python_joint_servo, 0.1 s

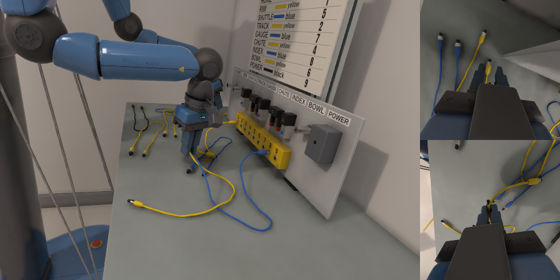R joints 0 -7 99 9 -96 -114, 377 -183 79, -6 15 -99, 91 42 1, 10. L joints 12 17 63 -1 -56 2, 611 326 65, 41 10 -91, 22 -97 0, 27. Torso joints 826. Base. Camera 241 -778 362, 28 88 -38, 96 -26 12
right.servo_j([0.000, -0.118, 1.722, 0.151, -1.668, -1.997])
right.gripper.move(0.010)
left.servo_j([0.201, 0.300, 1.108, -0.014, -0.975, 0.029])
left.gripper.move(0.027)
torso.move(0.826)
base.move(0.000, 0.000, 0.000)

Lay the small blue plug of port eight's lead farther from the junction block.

right.servo_j([0.063, -0.181, 1.717, 0.139, -1.639, -2.221])
right.gripper.move(0.000)
left.servo_j([0.201, 0.300, 1.110, -0.015, -0.976, 0.030])
